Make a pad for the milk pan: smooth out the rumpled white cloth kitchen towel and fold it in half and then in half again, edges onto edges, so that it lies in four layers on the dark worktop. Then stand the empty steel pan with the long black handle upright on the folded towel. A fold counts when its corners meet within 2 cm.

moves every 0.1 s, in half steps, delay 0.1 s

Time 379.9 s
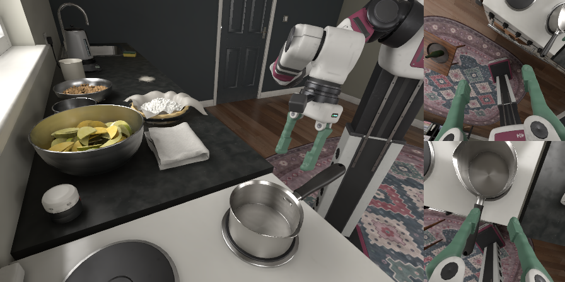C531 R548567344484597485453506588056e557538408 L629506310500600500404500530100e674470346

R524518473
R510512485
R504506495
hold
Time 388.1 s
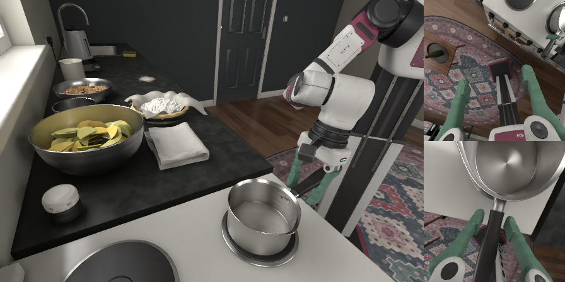C531 R553584339486599492453500588040e566546402 L629506310500600500404500530100e674470346

R500486500
R497474495502496501500
R494462489500486503500
R488460484500470503500
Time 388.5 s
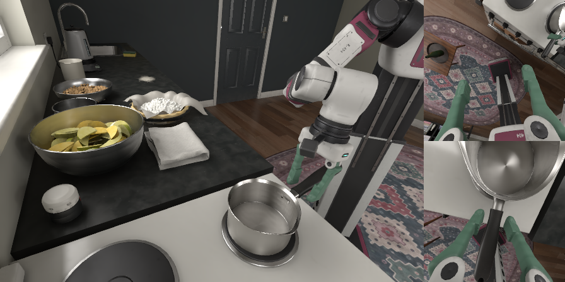C531 R553581339486599492452500588040e565544400 L629506310500600500404500530100e674470346

R484466476500454506500
R483480471499444507500
R481490467499442507500
R481498464501440508500
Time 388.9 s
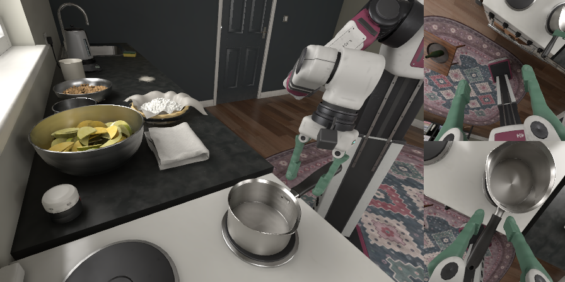C531 R550573334485598488426498568040e563539397 L629506310500600500404500530100e674470346

R482506463501440508500
R485512466499446507500
R487520473498458506500
R490530481499474504500
